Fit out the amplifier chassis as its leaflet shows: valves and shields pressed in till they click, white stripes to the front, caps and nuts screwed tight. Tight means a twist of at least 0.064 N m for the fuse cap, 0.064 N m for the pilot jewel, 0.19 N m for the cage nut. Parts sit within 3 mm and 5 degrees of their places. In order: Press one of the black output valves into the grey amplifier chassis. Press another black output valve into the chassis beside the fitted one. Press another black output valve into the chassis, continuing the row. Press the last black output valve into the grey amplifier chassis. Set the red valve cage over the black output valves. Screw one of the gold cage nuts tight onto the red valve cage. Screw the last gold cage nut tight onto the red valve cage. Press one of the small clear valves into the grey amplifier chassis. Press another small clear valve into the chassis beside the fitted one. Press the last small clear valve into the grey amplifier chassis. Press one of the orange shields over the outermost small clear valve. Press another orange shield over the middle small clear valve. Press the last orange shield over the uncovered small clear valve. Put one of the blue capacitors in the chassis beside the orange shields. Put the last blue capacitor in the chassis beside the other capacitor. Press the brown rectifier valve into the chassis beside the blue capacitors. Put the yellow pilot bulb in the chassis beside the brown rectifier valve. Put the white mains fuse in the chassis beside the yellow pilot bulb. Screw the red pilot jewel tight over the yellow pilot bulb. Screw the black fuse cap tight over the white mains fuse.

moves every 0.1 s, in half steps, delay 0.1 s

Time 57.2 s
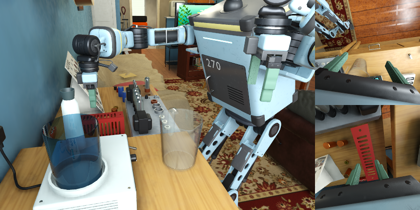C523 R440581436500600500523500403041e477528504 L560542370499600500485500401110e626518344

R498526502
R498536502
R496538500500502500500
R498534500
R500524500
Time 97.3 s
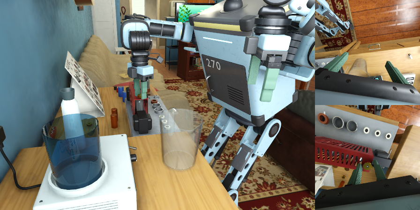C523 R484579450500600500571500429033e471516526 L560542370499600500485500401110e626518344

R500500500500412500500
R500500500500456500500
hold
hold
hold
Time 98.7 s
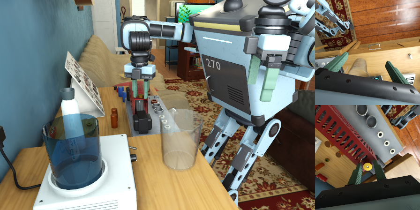C523 R484579451500600500596500473028e471518526 L560542370499600500485500401110e626518344

hold
hold
R500500500500500500494
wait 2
R500500500500544500500
R500500500500588500500e500492502
R498500500500604500500
R498500500500604500500
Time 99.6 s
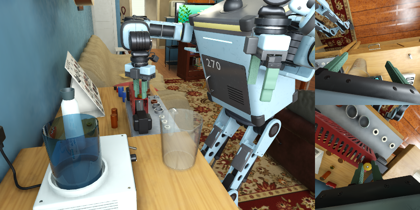C523 R484579451500600500583500444022e471518526 L560542370499600500485500401110e626518344

R498500500500604500500e502490500
R498500502500606500500
R498500500500606500500
R498500500500606500500
R498500500500604500500e502486496
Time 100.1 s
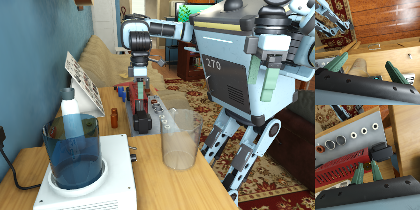C523 R484579450500600500500500400022e471516526 L560542370499600500485500401110e626518344

R498500500500604500500
R498500500500606500500
R498500500500606500500
R498500500500604500500
R498500502500606500500e502488498
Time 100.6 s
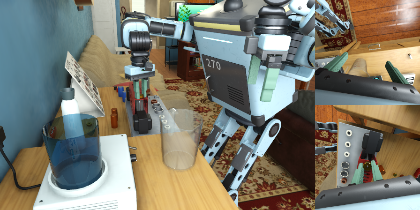C523 R484579450500600500417500445022e472514526 L560542370499600500485500401110e626518344

R498500502500606500500
R498502502500606500500
R500500500500606500500
R500500500500604500500e504482494
R500500500500604500500
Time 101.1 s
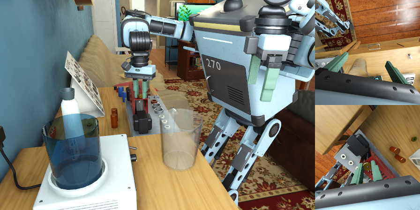C523 R484579450500600500408500539022e472511526 L560542370499600500485500401110e626518344

R500500500500606500500
R500500500500606500500
R500500500500604500500
R500500500500604500500e504484496
R500500500500606500500
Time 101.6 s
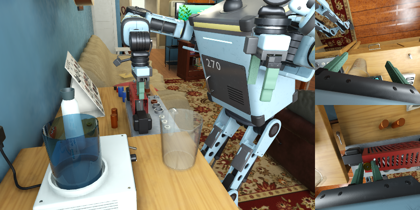C523 R483579450500600500481500598022e473508525 L560542370499600500485500401110e626518344

R500500500500606500500
R500500500500606500500
R500498500500606500500e506480496
R500498500500598500500
R500498500500562500500
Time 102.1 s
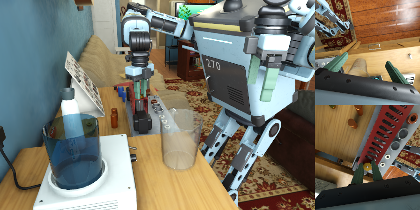C523 R484579451500600500571500570022e474504524 L560542370499600500485500401110e626518344

hold
hold
R500498500500500500500
R500498500500500500514
R500498500500500500511
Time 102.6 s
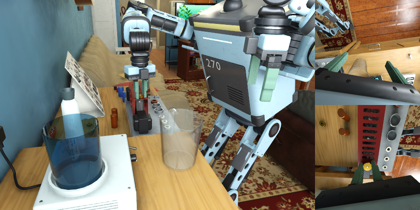C523 R484579451500600500588500548022e475502524 L560542370499600500485500401110e626518344

hold
hold
R500502500500492500500
R500500500500454500500
R500500500500414500500
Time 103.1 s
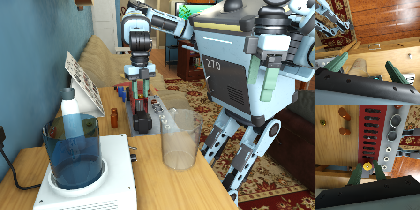C523 R484579451500600500584500554033e475502524 L560542370499600500485500401110e626518344

R500500500500394500500
R500500500500390500500
R500500500500388500500e498508500
R500500500500390500500
R500500498500388500500
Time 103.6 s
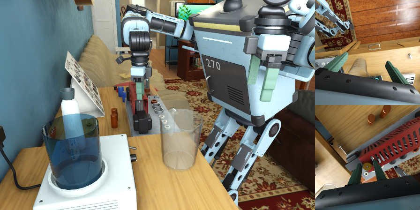C523 R483579451500600500501500600033e473506525 L560542370499600500485500401110e626518344

R500500500500388500500
R500500500500390500500
R502500500500388500500
R500500500500390500500e498508502
R500500500500388500500
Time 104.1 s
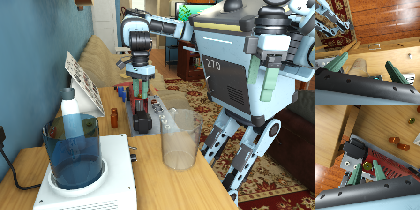C523 R484579450500600500414500552033e472510525 L560542370499600500485500401110e626518344

R500500500500390500500
R500500500500390500500
R500500500500388500500e500504500
R500502500500390500500
R498502500500390500500
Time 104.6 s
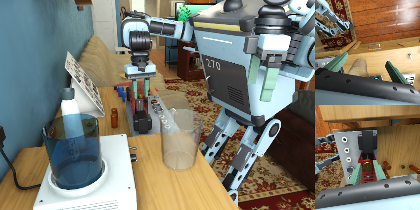C523 R484579450500600500412500453033e472513526 L560542370499600500485500401110e626518344

R498502502500390500500
R500498500500388500500
R500500500500390500500e500502498
R500500500500390500500
R500498500500388500500
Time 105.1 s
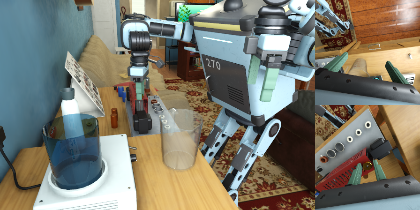C523 R483579450500600500495500400033e471515526 L560542370499600500485500401110e626518344

R500500502502388500500
R500500500500396500500
R502502498500436500500
R500502500500478500500
R500500500
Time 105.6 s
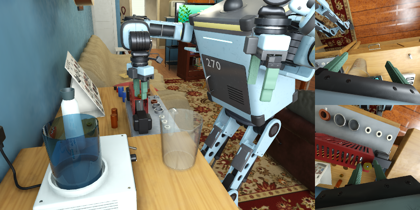C523 R484579450500600500569500427033e471518526 L560542370499600500485500401110e626518344

hold
R500500500500500500485
hold
hold
hold
hold
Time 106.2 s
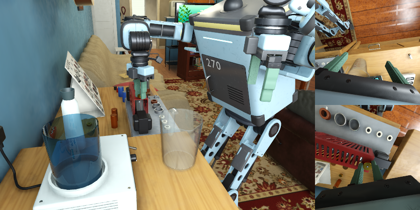C523 R484579450500600500569500428024e471518526 L560542370499600500485500401110e626518344

R500500500500500500492
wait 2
R500500500500546500500e500492500
R500500500500592500500
R500498500500610500500
R500498500500610500500
R500498500500610500500e502488498
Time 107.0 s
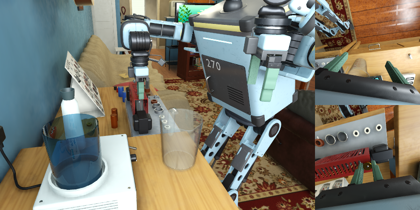C523 R484579450500600500512500401024e471516526 L560542370499600500485500401110e626518344

R500498500500610500500
R500498500500610500500
R500498500500610500500e502488498
R500498500500610500500
R500498500500610500500
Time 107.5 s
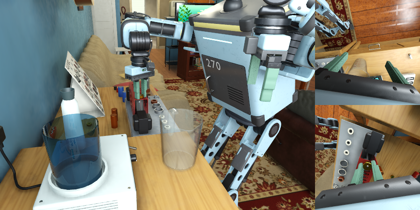C523 R484579450500600500421500438024e472514526 L560542370499600500485500401110e626518344

R500498500500610500500
R500498500500612500500e502488498
R500498500500612500500
R498498500500610500500e504482496
R498498500500610500500
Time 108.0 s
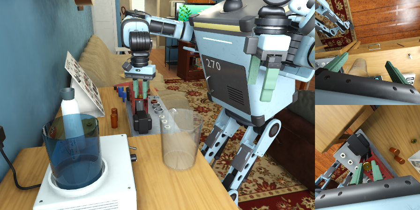C523 R484579450500600500406500535024e472512526 L560542370499600500485500401110e626518344

R500498500500612500500
R500498500500610500500
R500498500500610500500
R500498500500610500500e504484496
R500498500500610500504
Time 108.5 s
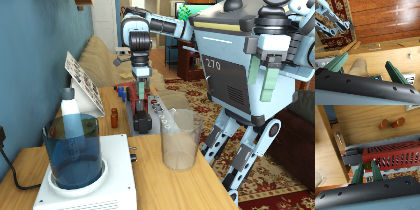C523 R483579450500600500482500598023e473509525 L560542370499600500485500401110e626518344

R500498500500612500500
R500498500500614500500e506480494
R500500500500612500500
R500500500500604500490
R500500500500566500490
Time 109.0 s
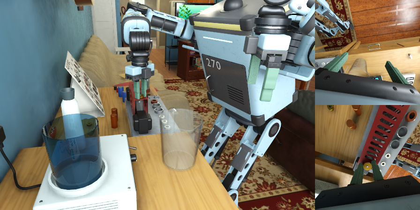C523 R484579451500600500574500567024e474504524 L560542370499600500485500401110e626518344

R500500500500524500493
hold
hold
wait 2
R500500498500502500515
R500500498500502500510
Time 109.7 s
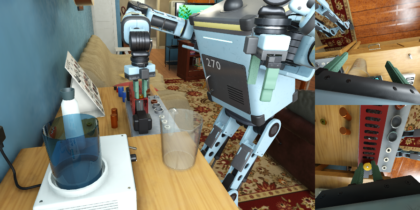C523 R484579451500600500585500552023e474503524 L560542370499600500485500401110e626518344

hold
hold
hold
hold
R500480500
R496460500500496498500
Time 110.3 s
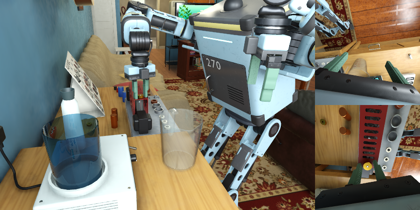C523 R484579450500600500586500551033e474503524 L560542370499600500485500401110e626518344

R476452507500480500500
R451462515500462500500
R425500522500442500500
R407544525500428500500
R398568527500422500500
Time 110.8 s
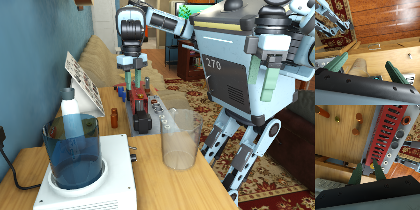C523 R474571453500600500569500572033e474502529 L560542370499600500485500401110e626518344

R396568529500422500500
R398566531500422500500
R402564533500424502500e494544504
R404564529498424502500e494546494
R405564525498424502500e497550484
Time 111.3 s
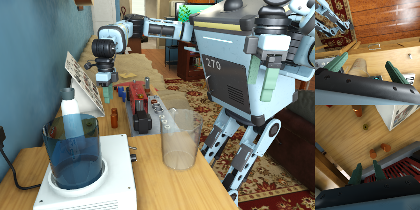C523 R446589461501600500504499600033e471517532 L560542370499600500485500401110e626518344

R411566521500428502500
R421562520500434502500
R443566517500450502500
R465568512500470502500
R482558505498486502500
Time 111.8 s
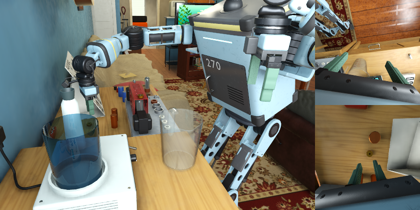C523 R425607467501600501446500584033e471531525 L560542370499600500485500401110e626518344

R492540500
R498520500
hold
hold
hold
